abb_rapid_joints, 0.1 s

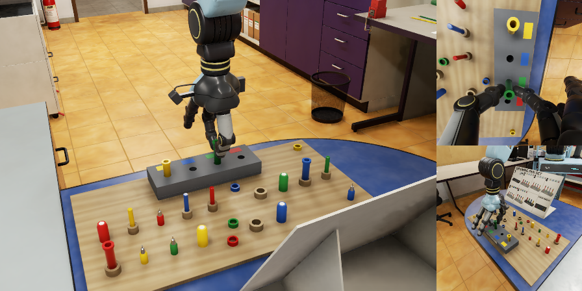R joints 23 48 -7 97 9 33 2, 684 -346 94, 4 -3 -100, 79 -62 5, 11, tips 0 -19 175, 30 112 167, 0 15 177, -30 113 166. Torso joints 530. Camera 254 378 566, 44 -75 -49, -87 -49 -3
MoveAbsJ [23.5,47.9,-7.5,96.8,9.2,33.3,2.1], vmax, fine, tool0;
g_MoveTo 10.6;
Set_thumb [0.0,-18.7,175.4];
Set_index [30.3,112.3,166.6];
Set_middle [0.0,15.2,177.4];
Set_ring [-30.3,113.4,166.3];
Set_torso [530.0];

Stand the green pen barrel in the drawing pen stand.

MoveAbsJ [23.5,48.4,-7.4,96.6,9.3,32.8,2.1], vmax, fine, tool0;
g_MoveTo 0.0;
Set_thumb [0.0,-13.7,173.4];
Set_index [30.3,104.3,171.6];
Set_middle [0.0,7.2,174.4];
Set_ring [-30.3,106.4,171.3];
